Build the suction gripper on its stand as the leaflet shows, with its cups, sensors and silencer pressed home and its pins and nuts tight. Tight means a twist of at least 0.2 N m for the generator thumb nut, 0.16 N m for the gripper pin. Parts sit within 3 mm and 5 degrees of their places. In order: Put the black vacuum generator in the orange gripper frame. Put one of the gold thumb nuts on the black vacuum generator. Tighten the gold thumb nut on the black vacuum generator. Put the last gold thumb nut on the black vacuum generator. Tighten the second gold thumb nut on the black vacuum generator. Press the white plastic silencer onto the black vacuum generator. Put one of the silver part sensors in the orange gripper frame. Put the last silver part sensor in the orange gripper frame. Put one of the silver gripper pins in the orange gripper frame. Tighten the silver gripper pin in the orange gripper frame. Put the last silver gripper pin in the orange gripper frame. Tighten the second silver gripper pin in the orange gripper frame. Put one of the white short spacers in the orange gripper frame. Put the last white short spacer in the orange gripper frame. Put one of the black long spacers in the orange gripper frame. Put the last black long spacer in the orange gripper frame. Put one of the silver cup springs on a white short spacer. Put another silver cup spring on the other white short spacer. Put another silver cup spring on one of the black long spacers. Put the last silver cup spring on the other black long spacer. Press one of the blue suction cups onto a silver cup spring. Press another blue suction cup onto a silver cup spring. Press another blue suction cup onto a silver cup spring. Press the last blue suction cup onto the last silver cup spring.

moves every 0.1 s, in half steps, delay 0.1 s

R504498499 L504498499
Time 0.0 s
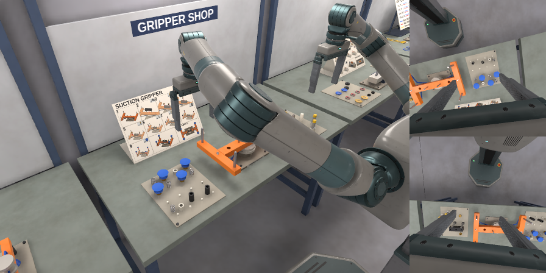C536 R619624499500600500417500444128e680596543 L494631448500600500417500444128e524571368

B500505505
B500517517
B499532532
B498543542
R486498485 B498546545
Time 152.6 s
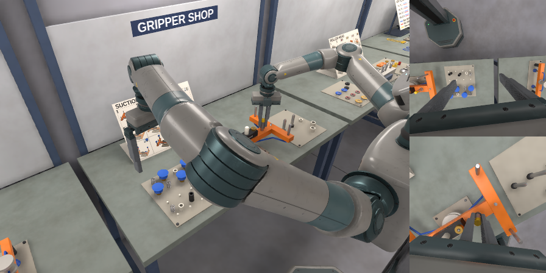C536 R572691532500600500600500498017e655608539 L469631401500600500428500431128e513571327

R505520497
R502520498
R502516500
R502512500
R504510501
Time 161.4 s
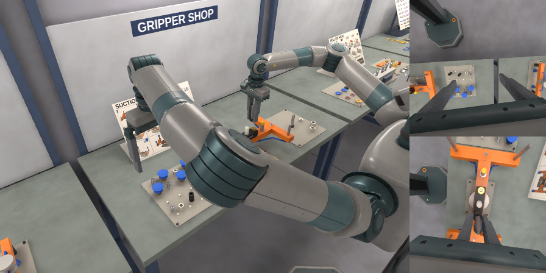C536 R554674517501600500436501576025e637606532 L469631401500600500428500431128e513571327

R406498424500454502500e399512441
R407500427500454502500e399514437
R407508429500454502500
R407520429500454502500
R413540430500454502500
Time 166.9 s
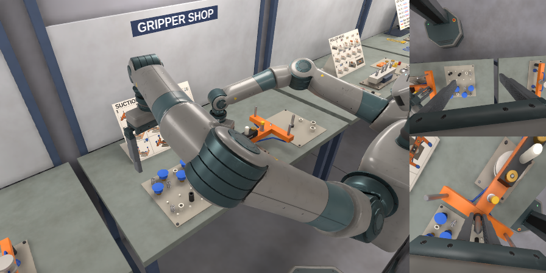C536 R515696486500600501595500468035e597611502 L469631401500600500428500431128e513571327

R504498501500364502500
R504498501500366502500
R504498501500366502500
R504498499500366500500
R502500498500364500500e494518499
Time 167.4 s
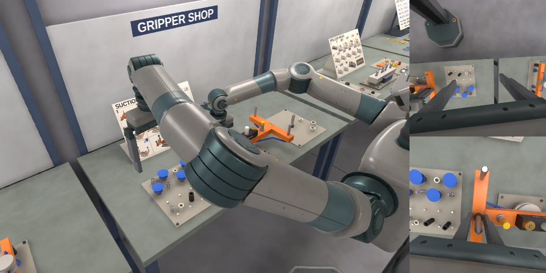C536 R515697486500600500568500574035e597617505 L469631401500600500428500431128e513571327

R502498498500364500500
R502498500500366500500
R504498501500366500500
R504498501500366500500
R506498501500366500500
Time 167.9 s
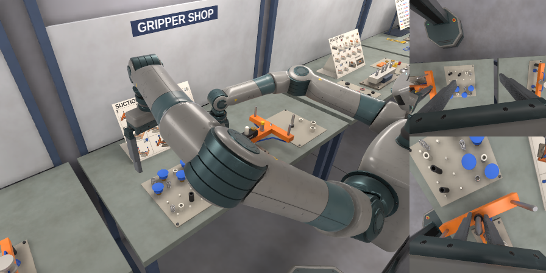C536 R515697486500600500470500595035e597620506 L469631401500600500428500431128e513571327

R504498501500366500500
R504498501500364500500
R504498499500364500500
R504496499500364500500
R504498499498366500500
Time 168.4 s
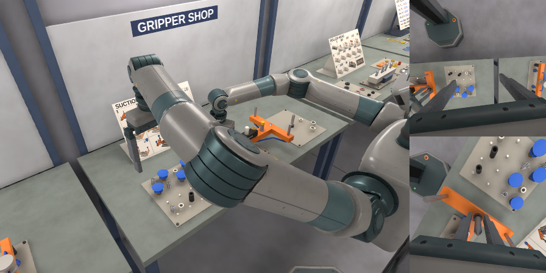C536 R515697486500600500402500522035e598623507 L469631401500600500428500431128e513571327

R502498500500366500500
R502498500500366500500
R502496498500366500500
R502498498500366500500
R502498498500364500500
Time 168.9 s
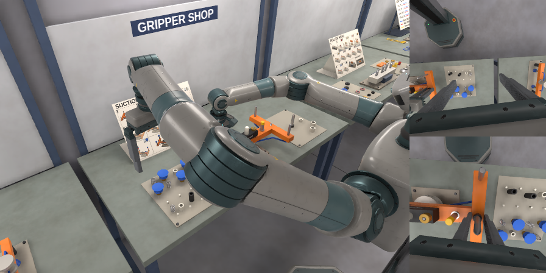C536 R515697486500600500424500435035e598626507 L469631401500600500428500431128e513571327

R502498498500364500500
R502498498500372500500
R504498501500412500500
R504498501500456500500
hold
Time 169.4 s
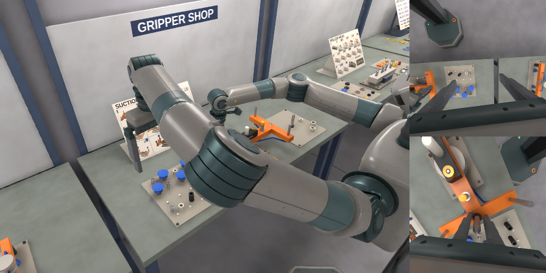C536 R515697486501600500510500401035e597628507 L469631401500600500428500431128e513571327

R502498500500498500465
hold
hold
hold
R503498496500508502500
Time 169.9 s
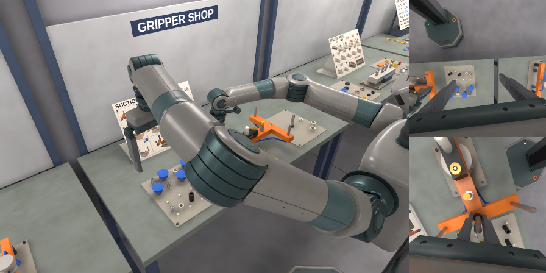C536 R515697486501600500516500401025e597628507 L469631401500600500428500431128e513571327

R503498496500546502500
R503498496500590500500e497492493
R503498496500620500500
R503498496500632500500
R503498496500636500500
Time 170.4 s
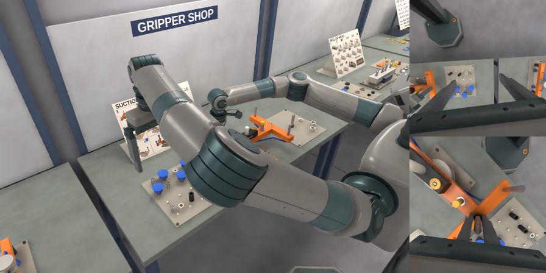C536 R515697486500600500463500407025e597626507 L469631401500600500428500431128e513571327

R503498496500636500500
R503496496500636500500
R503496496500636500500
R503496496500638500500
R503496496500638500500
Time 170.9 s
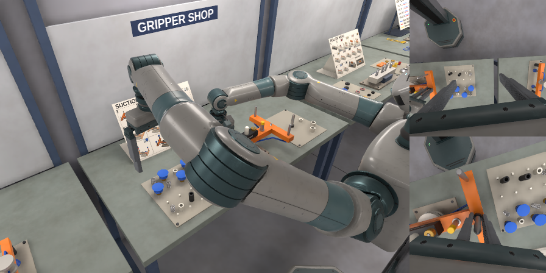C536 R515697486500600500401500485025e597625507 L469631401500600500428500431128e513571327

R503496496500636500500e495486491
R501496496500636502500
R501498496500636502500
R501498496500636502500
R503498496500636500500
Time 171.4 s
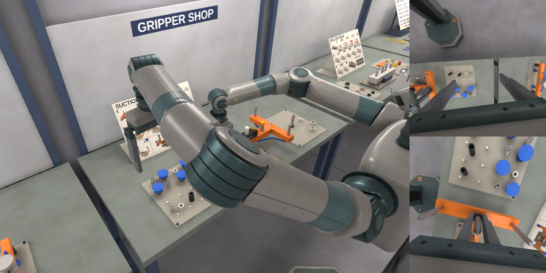C536 R515697486500600500437500578025e597621506 L469631401500600500428500431128e513571327

R503498496500636500500
R503498496500638500500
R503498496500638502500
R503498496502636500500
R503498496500636500500e494482487
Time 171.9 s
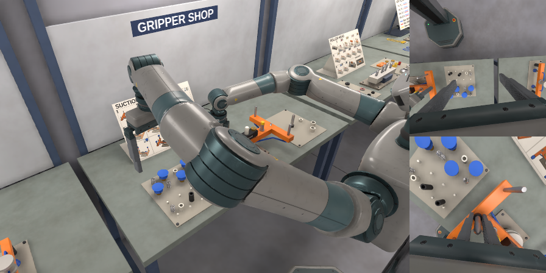C536 R515697486500600500536500593025e598619506 L469631401500600500428500431128e513571327

R503498496500636500500
R503498496500636500500
R502498498500636500500
R502498498500636500500
R504498499500638500500
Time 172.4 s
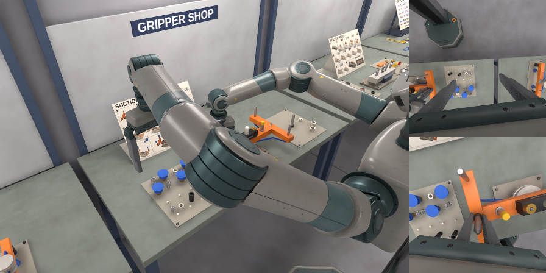C536 R515697486500600500599500517025e597614504 L469631401500600500428500431128e513571327

R504498499500636500500
R504498499500636500500
R504498499500628500500
R504498499500590500500
hold
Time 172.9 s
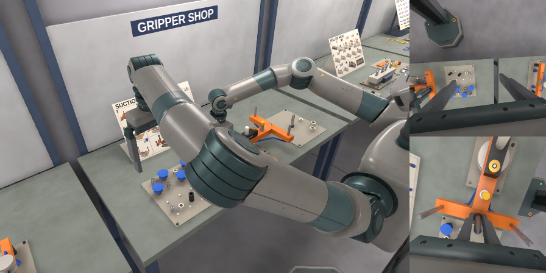C536 R515697486500600500566500425025e597609502 L469631401500600500428500431128e513571327

hold
hold
hold
R504498499500454500515
R504498499500408500510
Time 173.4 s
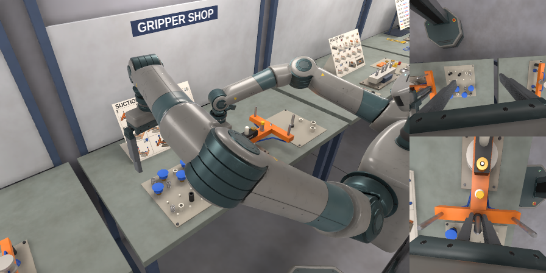C536 R515697486500600500562500422036e597609501 L469631401500600500428500431128e513571327

R504498499500374500500
R504498501500366500500
R504498501500366500500
R502498500500366502500
R502498498500366500500
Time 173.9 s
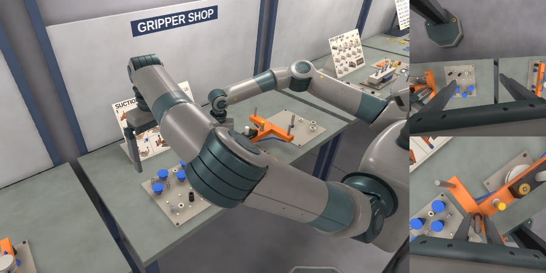C536 R515697486500600500600500510035e597614504 L469631401500600500428500431128e513571327

R502498498500364500500
R502496500500364500500e496518499
R504498501500364502500
R504498501500366502500
R504498501500366500500
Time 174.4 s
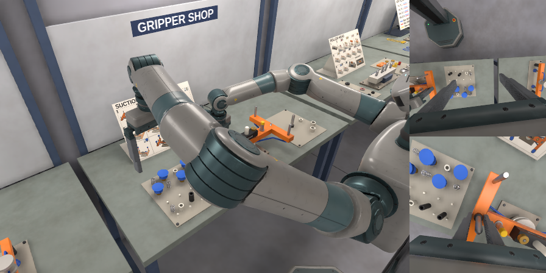C536 R515697486500600500550500586035e597617505 L469631401500600500428500431128e513571327

R502498500500366500500
R502498498500366500500
R502498498500366500500
R504498501500364500500
R504498501500364500500
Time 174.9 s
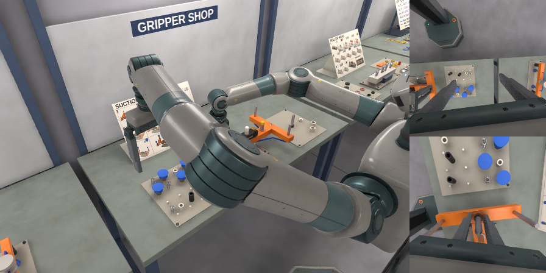C536 R515697486500600500451500587035e597621506 L469631401500600500428500431128e513571327

R504498501500366500500
R502498500500366500500
R502498500500366500500
R502498498498364500500e495510495
R504498499500364500500
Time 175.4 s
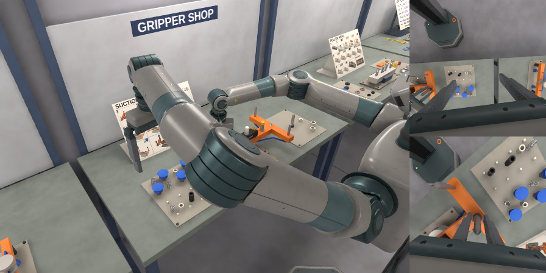C536 R515697486500600500400500502035e597624507 L469631401500600500428500431128e513571327

R506498499500366500500
R506498499500366500500
R504498501500366500500
R504498501500372500500
R504498501500412500500
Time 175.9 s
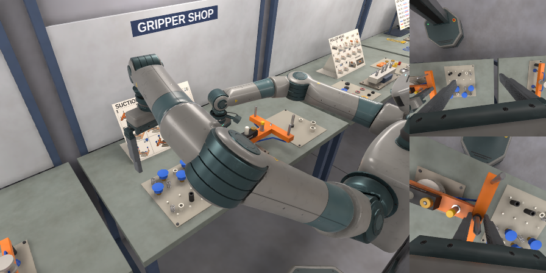C536 R515697486500600500448500415035e598626507 L469631401500600500428500431128e513571327

R504498501500456500500
R502498500500486500500
R502498500500496500465
hold
R504498499
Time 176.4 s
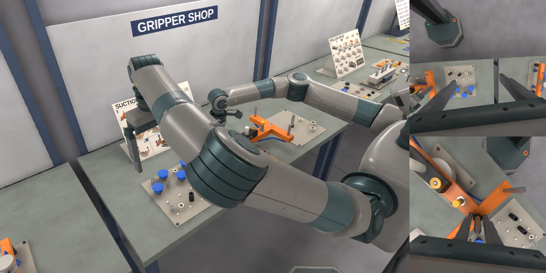C536 R515697486501600500475500403025e597627507 L469631401500600500428500431128e513571327

hold
R504498499500508500500
R504498499500548500500
R504498499500592500500
R504498499500622500500
R504498499500632500500
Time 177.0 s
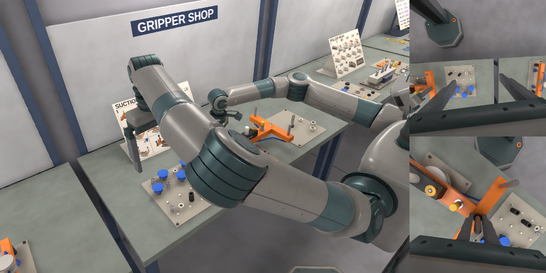C536 R515697486500600500452500412026e598626508 L469631401500600500428500431128e513571327

R502498498500634500500
R502498498500634500500e497488493
R502498498500634500500
R502498498500634500500
R502498498500636500500
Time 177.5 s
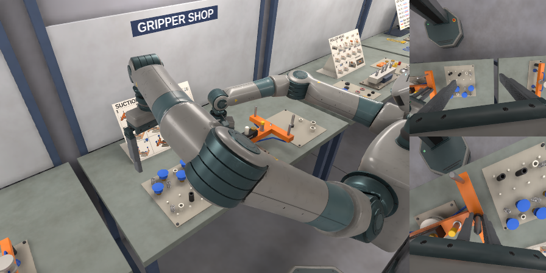C536 R515697486500600500400500496026e598624507 L469631401500600500428500431128e513571327

R502498498500636500500
R504498499500636500500
R504498499500634500500
R504498499500634500500
R502498498500634500500
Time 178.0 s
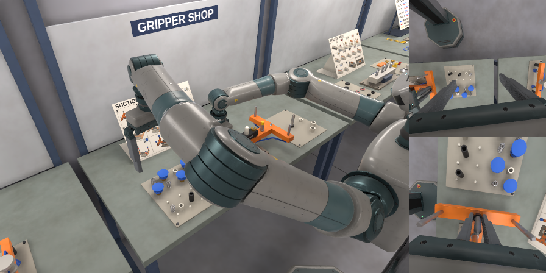C536 R515697486500600500446500584026e598622507 L469631401500600500428500431128e513571327

R502498498500636500500e492484486
R502498498500636500500
R502498498500636500500
R504498499500634500500
R504498499500634500500
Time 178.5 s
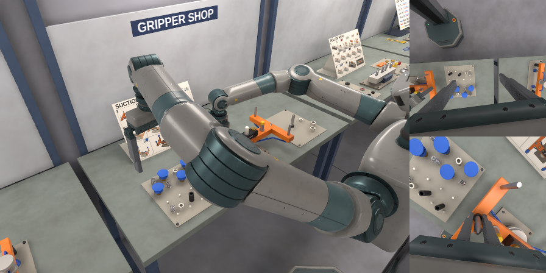C536 R515697486500600500546500589026e597618505 L469631401500600500428500431128e513571327

R502498498500634500500
R503498496500636500500
R503498496500636500500
R505498497500636500500
R505498497500634500500
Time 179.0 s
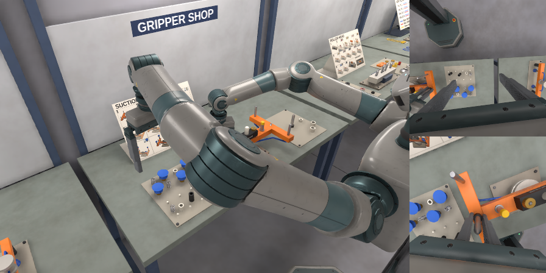C536 R515697486500600500600500505026e597614504 L469631401500600500428500431128e513571327

R505498497500634500500e493480482
R504498499500626500500e493480482
R504498499500588500500
R502498498500546500500
hold
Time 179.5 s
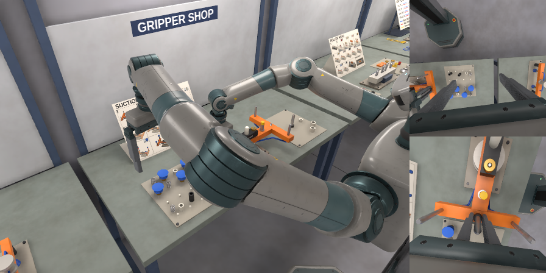C536 R515697486500600500562500422026e597609501 L469631401500600500428500431128e513571327

hold
hold
R503498496500452500514
R503498496500406500509
R504498499500374500500
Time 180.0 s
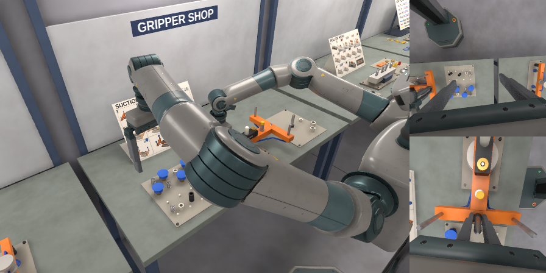C536 R515697486500600500562500421036e596609501 L469631401500600500428500431128e513571327

R504498501500366500500
R504498503498366500500
R502498500498366502500
R504498501500366502500
R504498501500364502500
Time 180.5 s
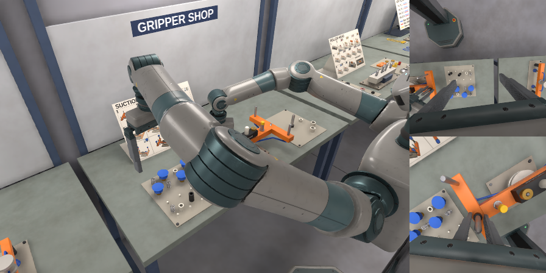C536 R515697486500600500600500510035e597614504 L469631401500600500428500431128e513571327

R504498501500364500500
R502500500500366500500
R500498498500366500500
R500498500500366500500
R502498498500364500500
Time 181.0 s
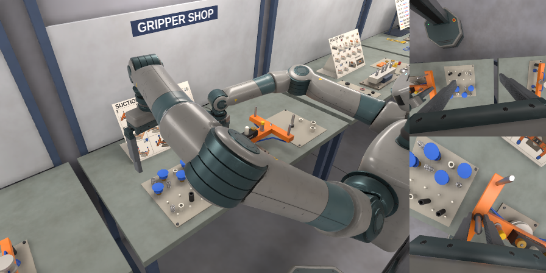C536 R515697486500600500532500595035e597620506 L469631401500600500428500431128e513571327

R502498500500364502500
R504498501500366502500
R504498503500366500500
R504498501500366500500
R502496500500364500500e495510495
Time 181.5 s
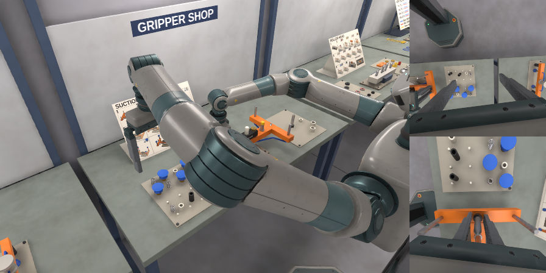C536 R515697486500600500442500582035e597622507 L469631401500600500428500431128e513571327

R502498498500364500500e495508495
R502498498500366500500
R504498499500366500500
R504498499500366500500
R504498499500364500500
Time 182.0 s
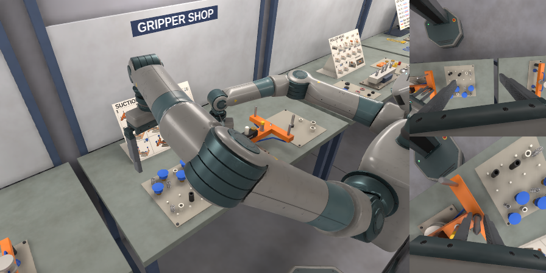C536 R514697486500600500402500481035e597625507 L469631401500600500428500431128e513571327

R504498499500364500500
R504498499500366500500
R504498501500374500500
R504500501500412500500
R502498500500454500500
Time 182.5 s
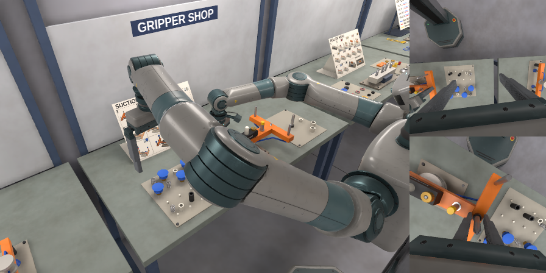C536 R515697486500600500464500407035e597627507 L469631401500600500428500431128e513571327

hold
R502498498500498500465
hold
R504498499
hold
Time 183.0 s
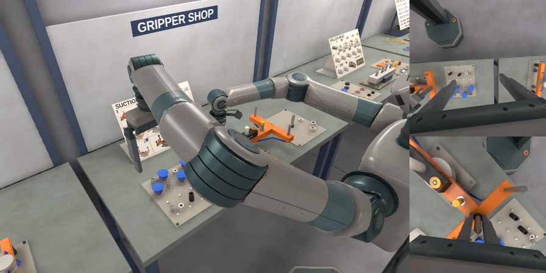C536 R514697486501600500475500403025e597627507 L469631401500600500428500431128e513571327

R505498497500508500500
R505498497500546500500
R505498497500590500500
R503498496500622500500
R503498496500632500500
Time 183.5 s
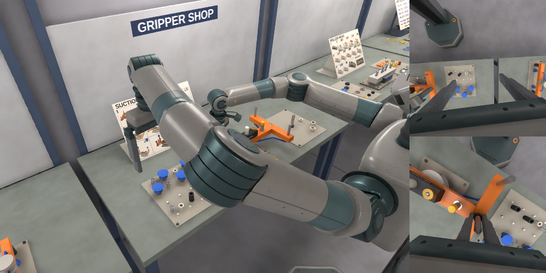C536 R515697486501600500444500417025e597627507 L469631401500600500428500431128e513571327

R503498496500636500500
R503498496500636502500e495488493
R503498496500636502500
R503498496500636500500
R503498496500636500500
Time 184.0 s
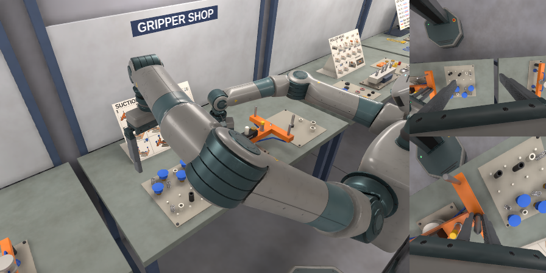C536 R515697486500600500400500506025e597624507 L469631401500600500428500431128e513572327

R503498496500636502500
R503498496500636502500
R503498496500638502500
R503498496500636500500
R503498496500636500500
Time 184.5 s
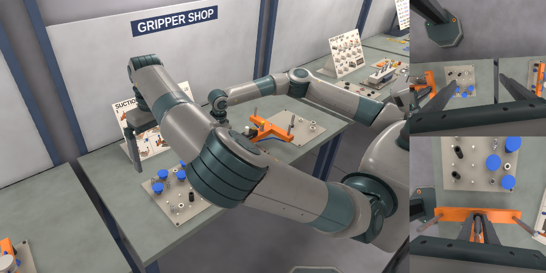C536 R515697486500600500455500589025e597622506 L469631401500600500428500431128e513572327

R503500496500636502500
R502500498500636502500
R503498496500636502500e494484491
R503498496500636500500e492482486
R501498496500634500500
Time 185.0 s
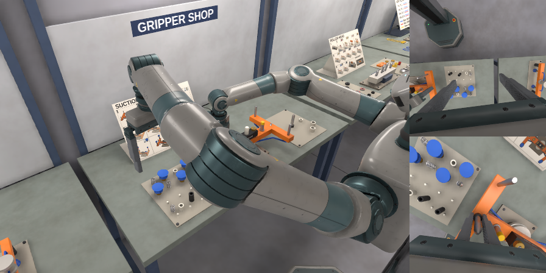C536 R515697486500600500563500577025e597618505 L469631401500600500428500431128e513571327

R500498498500634500500
R502498498500634500500
R503500496500636500500
R502500498500636500500
R502498498500634500500
